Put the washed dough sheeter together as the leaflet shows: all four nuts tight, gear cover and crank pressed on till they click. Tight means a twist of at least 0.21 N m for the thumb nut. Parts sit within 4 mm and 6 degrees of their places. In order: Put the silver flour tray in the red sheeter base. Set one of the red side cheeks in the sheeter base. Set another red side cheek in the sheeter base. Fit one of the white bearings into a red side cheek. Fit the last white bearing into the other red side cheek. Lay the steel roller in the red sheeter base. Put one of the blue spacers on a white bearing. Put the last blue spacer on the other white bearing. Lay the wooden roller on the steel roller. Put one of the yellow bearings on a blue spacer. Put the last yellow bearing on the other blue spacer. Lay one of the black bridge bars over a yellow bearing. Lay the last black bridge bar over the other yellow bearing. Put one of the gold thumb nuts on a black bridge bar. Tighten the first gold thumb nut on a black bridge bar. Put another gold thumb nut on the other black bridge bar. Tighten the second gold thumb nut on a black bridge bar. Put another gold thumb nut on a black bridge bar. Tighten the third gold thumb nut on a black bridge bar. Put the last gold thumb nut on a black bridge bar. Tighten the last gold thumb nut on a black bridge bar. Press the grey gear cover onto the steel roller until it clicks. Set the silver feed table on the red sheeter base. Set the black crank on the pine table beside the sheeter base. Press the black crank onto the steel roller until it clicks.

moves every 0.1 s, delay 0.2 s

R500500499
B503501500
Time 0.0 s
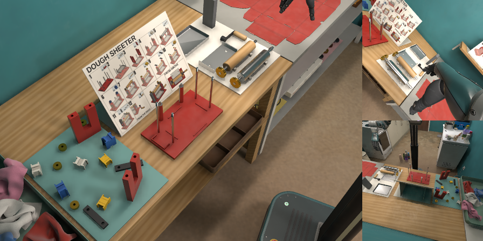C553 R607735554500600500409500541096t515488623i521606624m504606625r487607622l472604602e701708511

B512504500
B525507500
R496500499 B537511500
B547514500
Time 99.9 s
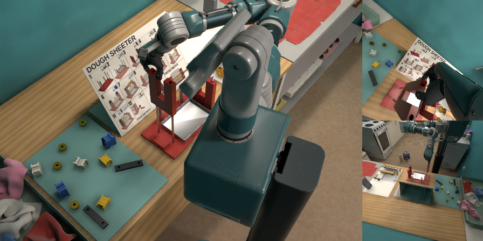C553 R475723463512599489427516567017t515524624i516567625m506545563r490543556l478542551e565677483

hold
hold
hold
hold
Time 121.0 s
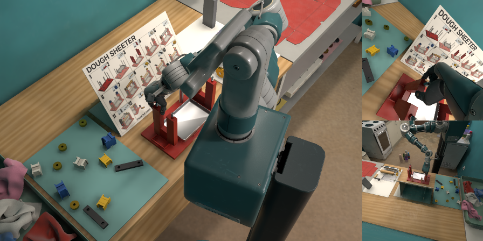C553 R476768463511599490425515565017t516524624i516567625m506545563r490543556l478542551e561685484

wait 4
R500499498500500500500t504536486i504468486
Rt502517496i502485496
Rt500499500i499500500
Ri499501500
Rt500499500i499501500
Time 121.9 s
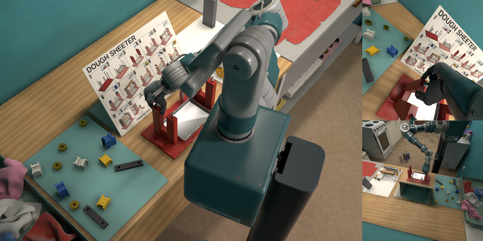C553 R476768463510599490425514565018t516524624i517568626m506545563r490543556l478542551e561685484

R501500499t500499500i500501500
Rt500497500i500503500
Rt500491499i500509499m500498504r500498503l500498504
Rt500494500m500499506r500499503l500499503
Rt499498500i499503500r500498506l501498506
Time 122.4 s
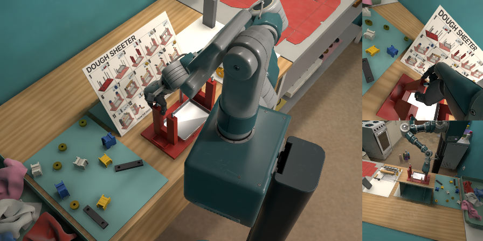C553 R476768463511599490425515565024t516520625i516572626m506545563r490543556l478542551e561685484

Rm500500507r500499504l501499503
Rm500500506l500500503
Rt500501500r500500502l500500502
Rr500500502
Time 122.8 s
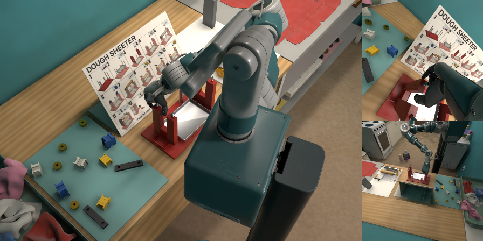C553 R476768463511599490425515565029t515516624i515577625m506543571r490541562l478539556e561685484

Rr500500502
Rr500500502l501500501
R501497498
R501491497l500500501
R500483497501500500500t500499500i500501500r500499501
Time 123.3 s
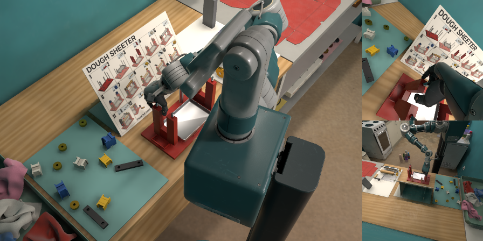C553 R476768463511599490425515565029t515516624i515577625m506544574r490541565l479539559e561685484

R499473497
R497467496501499500500t500498500i500503500
R492469493501495500500t500498500
R486475490502490500500t500497500i500503500
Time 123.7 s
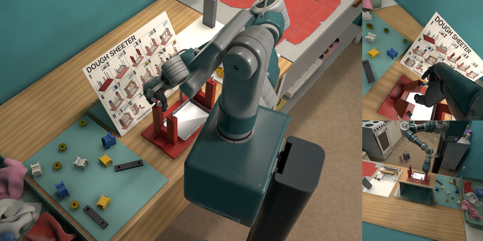C553 R476760463511599491425514565030t515516624i515577625m506544574r490540566l478539559e562684483

R480482487503485501500t500497500i500503500
R477487485504483501500t500497500i500503500
R477490486503484501500t500497500i500503500
R480491488503486501500t500497500
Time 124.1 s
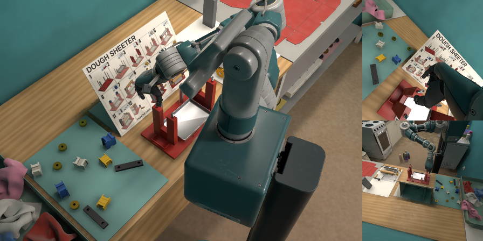C553 R470751459511599496416512553035t515513624i515581625m506544574r490540566l478539559e560683484

R485493490502489501500i500502500
R490495492502492500500i500501500
R495497495501496500500
hold
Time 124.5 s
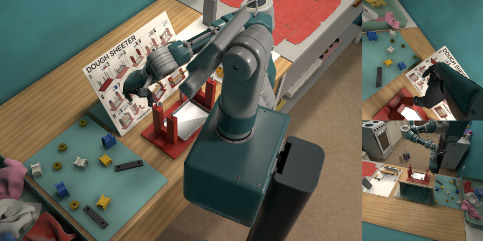C553 R463748455510599501408509537039t515510624i515584625m506544574r490540566l478539559e554686485

hold
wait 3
Rt500499500i500502500m500500502
Rt500493501i502508501m499502516
Rt500486500i505514500m498515536
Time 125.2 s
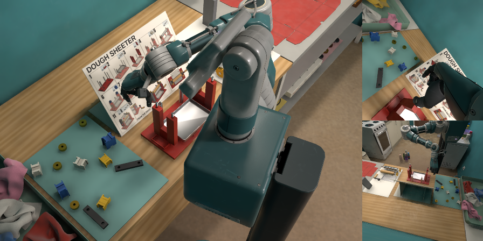C553 R462747455510599502407509535040t515509624i515584625m506544574r490540566l478539559e552686485

Rt500482499i506514500m499547546
Rt500486498i506513498m501558532
Rm502540513
Ri502503499m501521500
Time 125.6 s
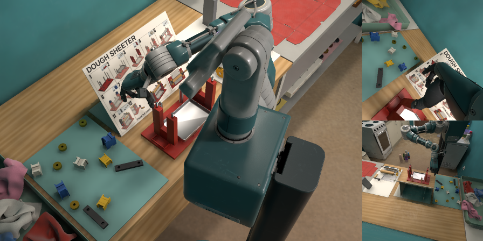C553 R462747455510599502407509535069t515496625i520598626m504560613r490540566l478539559e552686485

hold
Rm500504499
R498501497501498500500t500501500i501501500
R495503495501495501500i501499500m500498500
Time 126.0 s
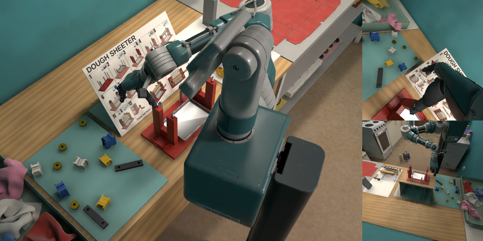C553 R462747455510599502407509535096t515488623i523604625m506605625r490540566l478539559e552686485

R491505493501491501500t500502501m500497501
R488507491502488501500t500504501i500498500m500498500
R485508489503486502500t500505501m500499500
R482509488503484503500t500510502i500496501m500497500r500500499
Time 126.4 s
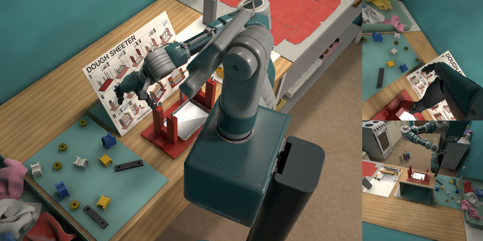C553 R460749453510599504405508529096t515489623i524603625m506604625r490540566l478539559e551687486

R481510488503482502500t500504500i500496500m500497500r500501500
R481511488503482502500t500503500i500495500m500495500e485505501
R480511488503482502500t500502499i500496500m500495500
R480510489503482503500t500503500i500496500m500495500
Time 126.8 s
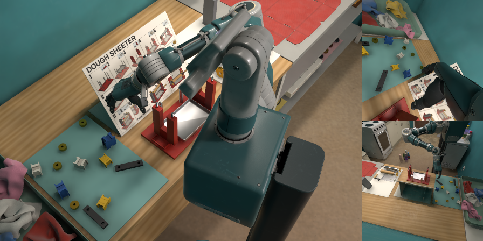C553 R453752450506599509400505508087t515498625i524599626m506601625r490540566l478539559e545691486

R480511488503482503500t500504500i500495500m500495500r500499500
R480511487503482503500t500504500i500495500m500495500
R481510486503482502500t500504500i500495500m500495500
R482510485503482502500t500501500i500499500m500499500
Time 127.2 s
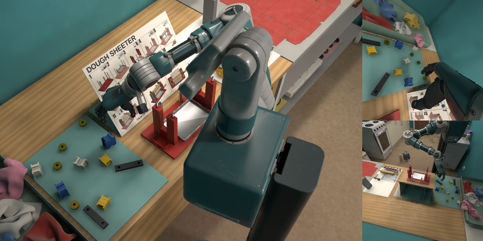C553 R446757446501599513401502486079t515500624i524594625m506595625r490541566l478539559e538693486

R482511486504482503500t501513500i499494500m500494500r500501498l501500499
R481511487503482503500t500503500i500497500m500497500r500501500l501500500
R481512489503483502500t500503500i500495500m500495500
R482512490503483502500t500502500i500496500m500495500r500500501
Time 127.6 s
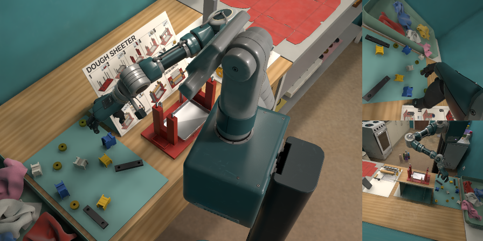C553 R437762440493598518409501459068t515506625i524588625m506590625r490540566l479539559e530696485

R481515489503482503500i500496500
R480517488503482503500t500504500e476501494
R479519488502482503500t500514498i500492499m500493499r500500498l500500498e474502493
R479520489502482503500t500501500i500498500m500497500r500499500l500499500
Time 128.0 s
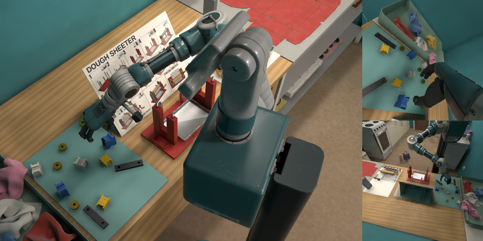C553 R429767437485597519422500438056t515512625i523582625m506583625r490541566l479539559e522698483

R480521490502482503500t500498500r500500501
R480520490502482503500t500495500i500502500m501500500r500500501l500500501
R480520490502482503500t500499500
R481521490502482503500i500499500m500499500
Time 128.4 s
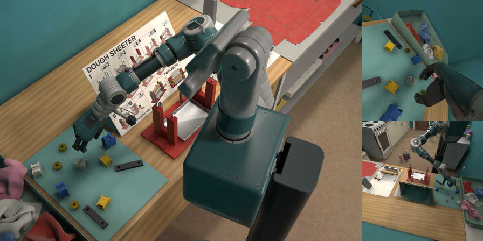C553 R421774433478596517437500422046t515518624i523578625m506579625r490540565l479539559e512700479

R483520491502484503500
R486520493502486503500
R491520495502491502500
R496519498501496501500
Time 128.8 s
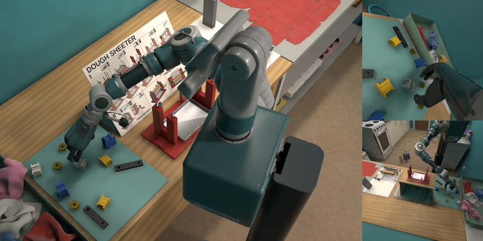C553 R412784429470595513460500408049t515515624i523579625m506579625r490540566l479539559e503706474

R500513498
hold
hold
R501501499
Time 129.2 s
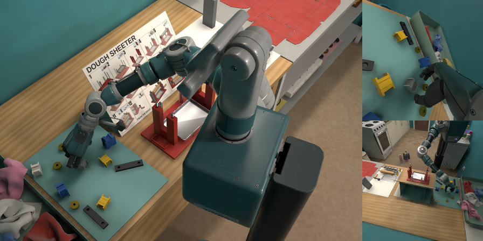C553 R409791428468594511468500405048t515515624i523578625m506578625r490540566l479539559e500712469

R501504499t500501500
R501507499
R500509498
R501510498i500499500m500499500
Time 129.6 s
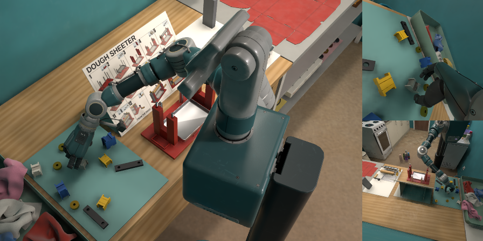C553 R409792428468594511468500405048t515515624i523578625m506578625r490540566l479539559e500713469

R501510498
R501509499
R501509498
R501507498e498503497
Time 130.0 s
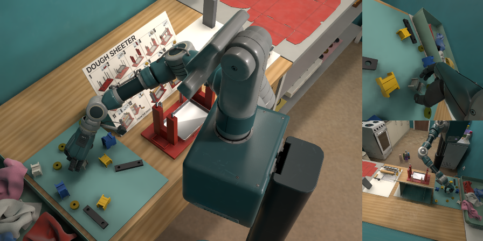C553 R409796428468594511468500405047t515516624i523578625m506578625r490540566l479539559e500715468

R501505498e498501498
hold
hold
hold
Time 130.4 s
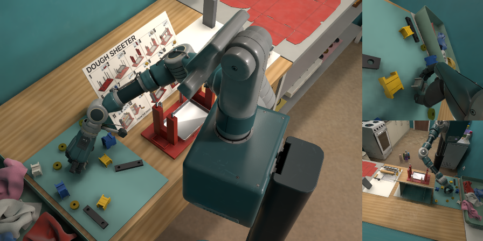C553 R409799428468594511468500405047t515516624i523577625m506578625r490540566l479539559e499716467

Rt500502500i500497500m500498500
Rt500505500i500495500m500495500
Ri500495500
Rt500504500i500495500m500495500
Rt500504500i500495500m500496500
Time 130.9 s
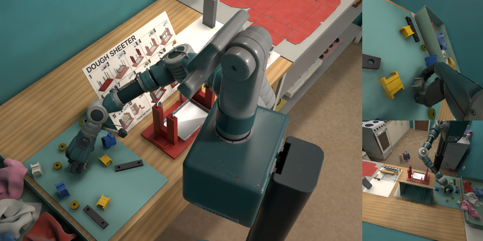C553 R409800428468594511468500405044t515517624i523576625m506576625r490540566l479539559e499716466

Rt500504500i500495500m500495500
Rt499504500i500495500m500496500
Rt499504500i500495500m500496500
Rt500504500i500495500m500495500
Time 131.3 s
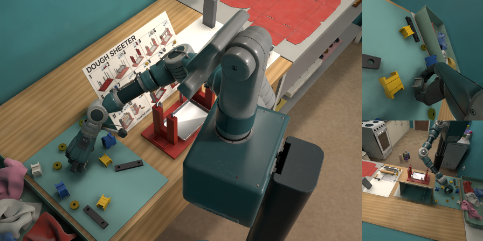C553 R409800428468594511468500405031t516523624i523568625m506569625r490540566l479539559e499716467

Rt501500500i500499500
Rt500502500i500499500m501500500
Rt501509498i500496499m500498499r500500499l500500499
Rt501516496i499493498m500495498r500500497l500500497
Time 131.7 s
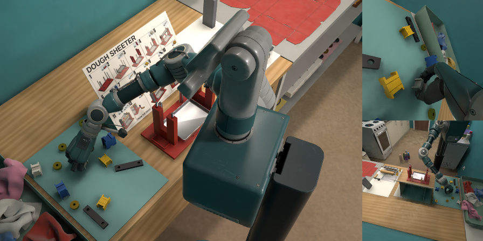C553 R409800428468594511468500405025t515524625i524564626m506565625r490540566l479539559e499716467

Rt501519495i499491497m499493497
Rt501517495m499492497r500500497l501500497
Rt502518495i499490497m500491497r500500497
R500496499r500500497l501501498
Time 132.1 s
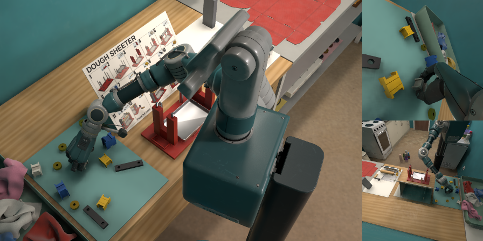C553 R409800428468594511468500405023t515527624i524564625m506565625r490540564l479539557e499716467

R500488500m500492497r500500497l500500498
R500477500
R501467499r500501497l500500498
R505461498
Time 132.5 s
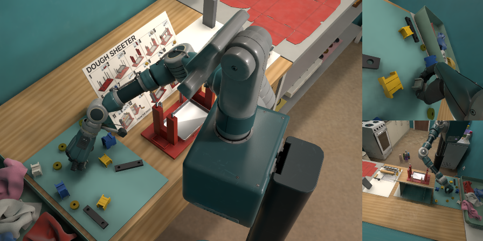C553 R409798428468594511468500405023t515527624i524564625m507565625r490540560l479540554e499716467

R512460500500502500500e512474518
R522462504500504500500r499501499l500501499e521472521
R531464510500505500500
R536467513500505500500
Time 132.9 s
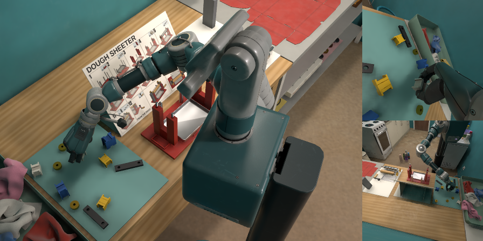C553 R411784428468594512467500406023t515527624i524564625m507565625r490541558l479540552e502707473

R536469513500505499500r500501499l500501499
R533469511500505499500
R531469510500505499500
R532468511500505500500
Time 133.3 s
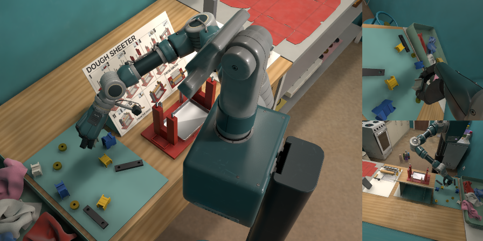C553 R424770434468594514460500408023t515527624i524564625m507565625r490542557l478541551e516697482

R533466512500505500500
R535467512500505500500
R536471512500505499500
R537479514500505499500
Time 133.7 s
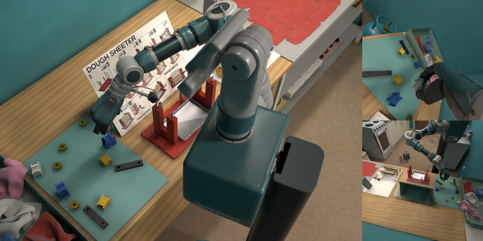C553 R437757439469594516454500411023t515527624i524564625m507565625r490542556l478542551e532690486

R537486518500504500500
R538493522500503500500
R538498526500503499500
R537500527500503499500
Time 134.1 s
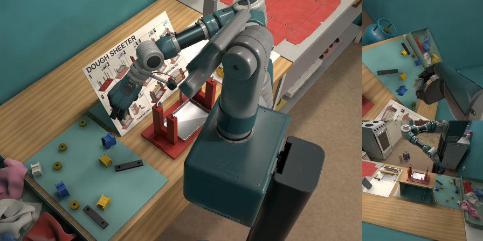C553 R452748446471594518448500414022t515527624i524564625m507565625r490542556l478542551e550684486

R537501527500504500500
R537501526500504500500t503518495r500501499
R538501526500503500500
R537501526500503500500e535491482
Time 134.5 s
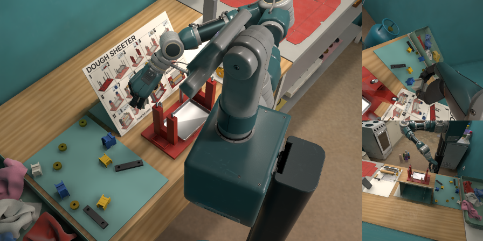C553 R467748457472594519444500417022t515527624i524564625m507565625r490542556l478542551e568678482

R537500528500503500500e533493481
R538499528500503499500e531494480
R539499527500504499500
R538500526500504499500
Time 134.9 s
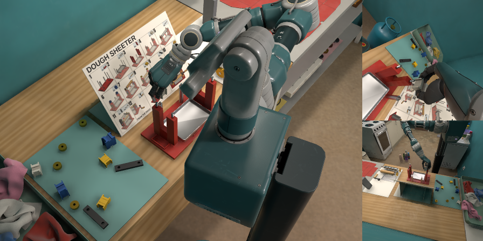C553 R482748469472594520441500419022t515527624i524564625m507565625r490543556l478542551e582674475

R537498527500503500500
R538499527501503500500
R540500526501504500500
R539501525500504499500
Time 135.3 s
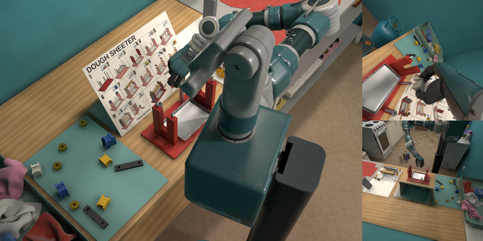C553 R497748480473594521437500422022t515527624i524564625m507565625r490543556l478542551e593671467

R537504524500503499500
R530510522500502500500
R521519517
R512523512
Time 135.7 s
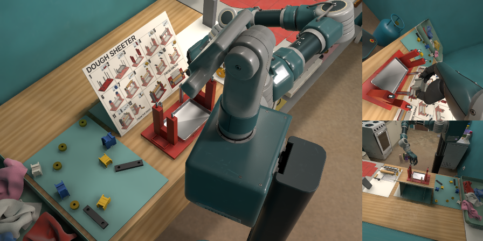C553 R512749492475594523433500425022t515527624i524564625m507565625r490543556l478542551e600671460

R506522508
R502515505
R501507502
hold
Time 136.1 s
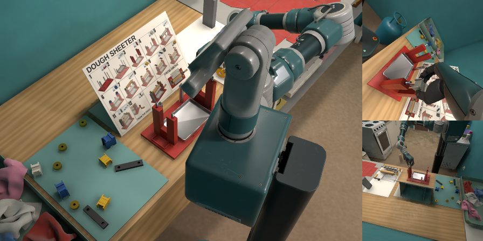C553 R519757498474594523433500426022t515527624i524564625m507565625r490543556l478542551e600673461

hold
hold
hold
hold
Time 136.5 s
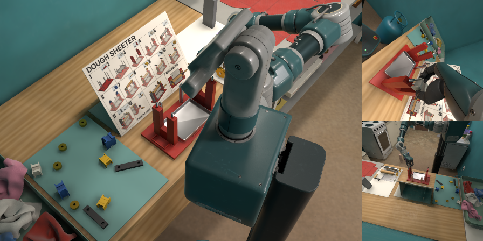C553 R519759498474594523433500426022t515527624i524564625m507565625r490543556l478542551e599674461

hold
R499500499
R498500499
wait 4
R501499500496501501500
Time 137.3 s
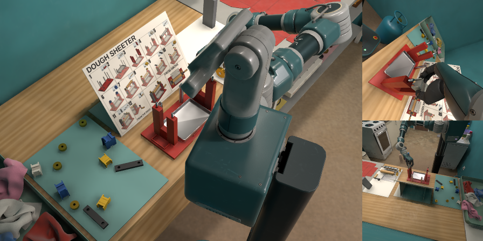C553 R519759499475594523433500426022t515527624i524564625m507565625r490543556l478542551e599674462

R503499503491501502500
R503498504488500503500
R501498504488500503500
R501499503488500502500
R501500503489501502500
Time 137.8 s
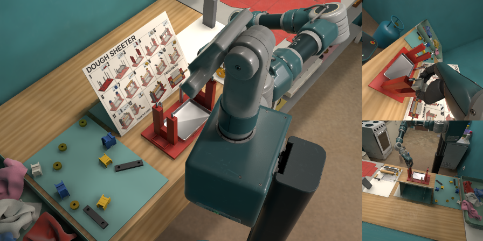C553 R520759499473595516432493427022t515527624i524564625m507565625r490543556l478542551e597675463

R501501502
R500502500498500501500
R500503498
R499503499500500500500
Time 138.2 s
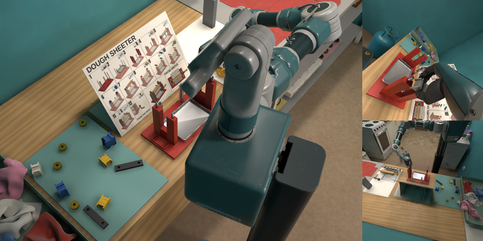C553 R520759501470595500432479430022t515527624i524564625m507565625r490543556l478542551e594677467

hold
R498500499
R497499498
R497499498
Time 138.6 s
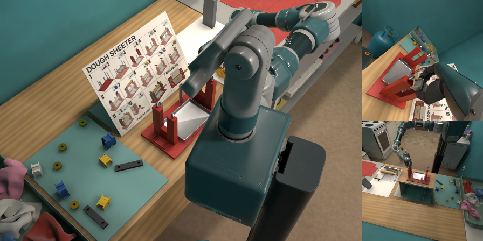C553 R520760501470595500432479430022t515527624i524564625m507565625r490543556l478542551e593677467

R498500497504500499500
R499501496508499499500
R499501495510499499500
R499501496510499499500
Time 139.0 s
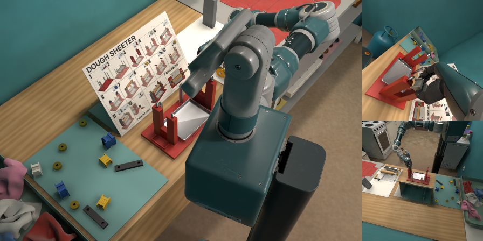C553 R519760500470595502432480429022t516527624i524564625m507564625r490543556l478542551e593677467

R499501496509499499500
R500500497509500499500
R499500497508500499500
R500501497507500499500
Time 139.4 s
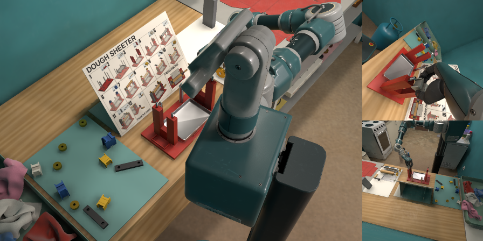C553 R519761500471595514433491426022t516527624i524564625m507564625r490543556l478542551e596676464

R500503498
R500504498502500499500
R500505499
R500505499
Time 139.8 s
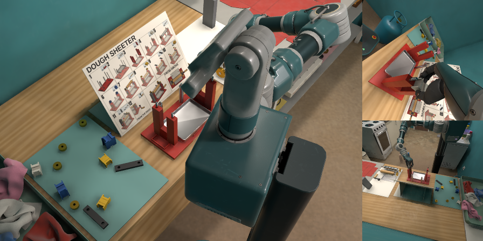C553 R519761499472593523433498426022t516527624i524564625m507564625r490543556l478542551e598675462

R500505499
R501504498t501517495
hold
R500501499
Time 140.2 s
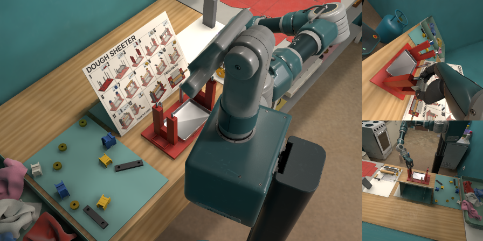C553 R519763499473593523433499426022t516527624i524564625m507565625r490543556l478542551e598675463

R500500499
hold
R500499499
R500501499
